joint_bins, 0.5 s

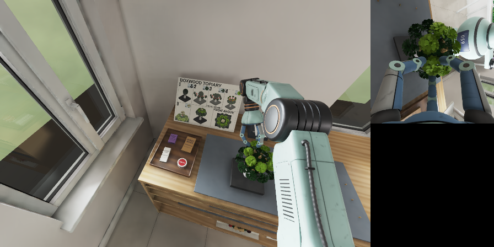R joints -9 57 57 -12 105 -135, 498 26 1007, -63 -30 -72, -70 63 35, 31, tips 0 -22 146, 21 12 146, -20 12 146. Torso joints 320. Base. Head 15 48. Camera 44 230 1570, 65 17 -74, 26 -97 0

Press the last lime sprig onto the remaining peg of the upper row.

128 126 134 128 124 128 28 128 128 128 128 128 128 128 128 128 128 128 128 128 128 128
